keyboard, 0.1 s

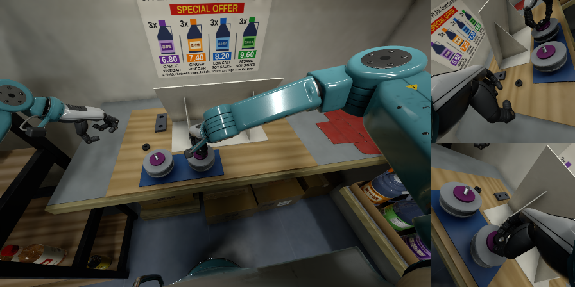R -52 421 338, -1 100 0, -49 0 87, 24, tips 15 27 124, 24 66 125, 6 66 125. L -370 381 364, 0 100 0, -65 0 -76, 18, tips 17 -23 107, 17 -70 108, 6 -43 74. Base. Camera 524, 0 75 66, 100 0 0

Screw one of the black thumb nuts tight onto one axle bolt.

R> e4 x15
